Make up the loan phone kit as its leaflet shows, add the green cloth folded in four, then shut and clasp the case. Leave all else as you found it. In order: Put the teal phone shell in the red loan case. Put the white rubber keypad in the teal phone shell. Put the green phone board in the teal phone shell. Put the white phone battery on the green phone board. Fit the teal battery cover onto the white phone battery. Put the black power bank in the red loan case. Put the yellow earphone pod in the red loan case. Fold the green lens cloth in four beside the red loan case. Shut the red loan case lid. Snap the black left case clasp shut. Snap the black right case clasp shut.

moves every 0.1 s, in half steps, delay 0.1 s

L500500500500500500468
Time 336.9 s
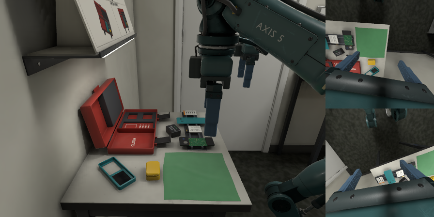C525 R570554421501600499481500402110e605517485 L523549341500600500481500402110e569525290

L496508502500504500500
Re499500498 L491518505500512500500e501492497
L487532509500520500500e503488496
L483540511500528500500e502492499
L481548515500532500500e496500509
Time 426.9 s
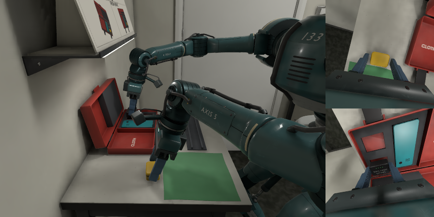C525 R468589433481598500498500400049e539531480 L494592354466594499497500600061e551539290

R500508500
R500506500
R500504500
R500500500
hold
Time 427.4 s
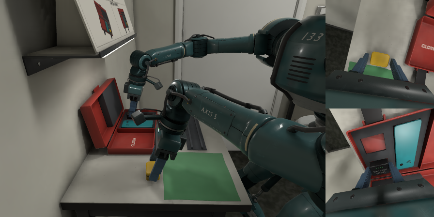C525 R468590434481598500498500400049e539531480 L494592354466594499497500600061e551539291

hold
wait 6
R497500499
R497502499
R500500500
hold
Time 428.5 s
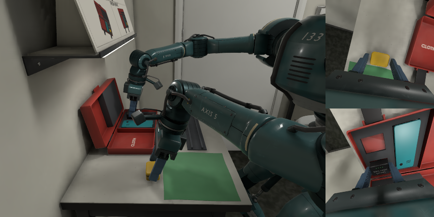C525 R468590433481598500498500400049e539531479 L494592354466594499497500600061e551539291

hold
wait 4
R497500499
hold
hold
hold
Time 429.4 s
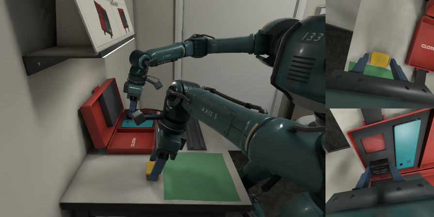C525 R468590433481598500498500400049e539531479 L494592354466594499497500600061e551539291

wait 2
R498502501
R498504501
R498506501
hold
R500504500
hold
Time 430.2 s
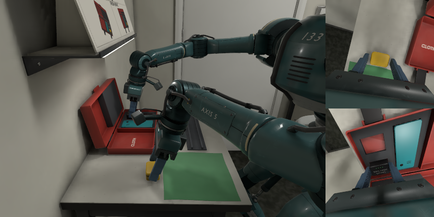C525 R468591433481598500498500400049e539532479 L494592354466594499497500600061e551539290

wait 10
R500502500
hold
R499504498
hold
R500500500
hold
hold
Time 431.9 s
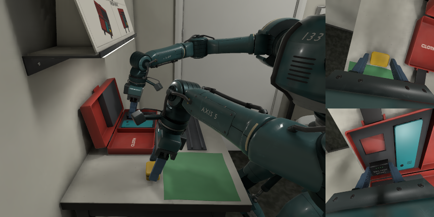C525 R468591433481598500498500400049e539532479 L494592354466594499497500600061e551539291

hold
hold
hold
R500500500500500500514 L500500500500500500494
R500500500500500500505
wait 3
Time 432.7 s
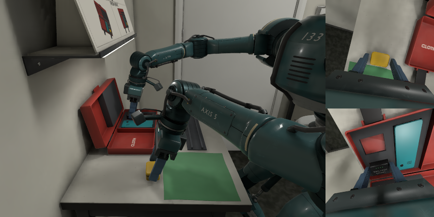C525 R468591433481598500498500400054e539532479 L494592354466594499497500600061e551539290

L500500500500500500494
hold
L500500500500500500494
hold
L500500500500500500494
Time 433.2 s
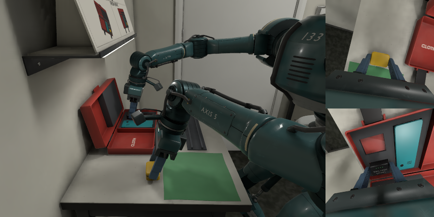C525 R468591433481598500498500400054e539532479 L494592354466594499497500600049e551539291

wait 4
R502480499
R510460501 L500498500
R527454508499500498500 L500482500
R548462517500500496500 L499464503
R568474525499500494500 L497456520
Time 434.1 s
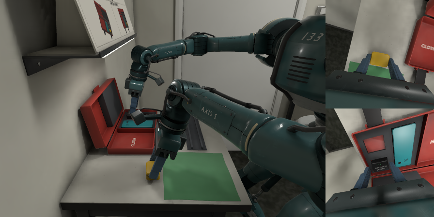C525 R472584434481598500498500400054e541528485 L494590354466594499497500600049e551538290

R578484526500500491500 L494458540
R584492525500500491500 L494474560
R584496521500500491500 L493490572500502500500
R585498515500500491500 L494502578
R584500512500500491500 L494502578
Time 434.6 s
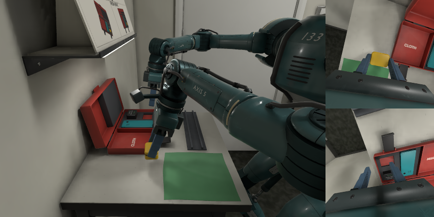C525 R492580440487599500498500400054e549527500 L492583367466594499498500600049e543536302

R586504508500500491500 L494500578501502502500
R588504507500500491500 L494498581
R589502509501500493500 L492500582500502500500
R589500509501500493500 L492502582500502500500
R589498509500500491500 L493500579
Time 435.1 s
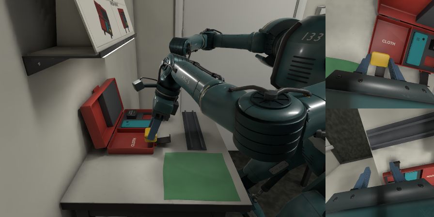C525 R515581443493600500498500400054e557528509 L491583388466594500499500600049e535537320

R586498508500500491500 L493498579
R579500507499500494500 L493498579501502502500
R570504508499500494500e526494522 L492502582
R556504506499500494500 L492502582500502500500e497492579
R541502505500500496500 L492500582e502488583
